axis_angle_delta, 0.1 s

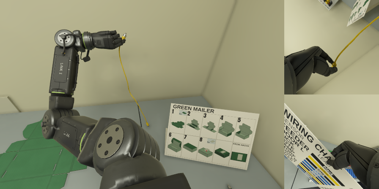R 286 -725 1404, -16 11 -98, 83 -52 -19, 0, tips 13 34 104, 18 44 105, 4 43 104, -10 42 102, -23 42 91. L 108 649 1420, 79 61 2, -61 79 -1, 2, tips 13 -29 104, 13 -50 105, 5 -38 53, -9 -35 47, -18 -35 43. Base. Head 77 37. Camera 69 84 1557, 17 78 -60, 98 -22 0

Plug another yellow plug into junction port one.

right position: 0.0 0.0 0.1; thumb: 0.4 3.1 -1.9; index: -0.3 -2.1 -1.2; middle: 0.0 -0.6 -0.3; ring: 0.1 -0.4 -0.2; little: 0.0 0.0 0.0
left position: 0.0 0.0 0.0; gripper: 0.0; thumb: 0.1 -1.3 -0.5; index: 0.2 1.2 -0.4; middle: 0.0 0.0 0.0; ring: 0.0 0.0 0.0; little: 0.0 0.1 0.1
base: 0.0 0.0 0.0
head: -0.1 0.0
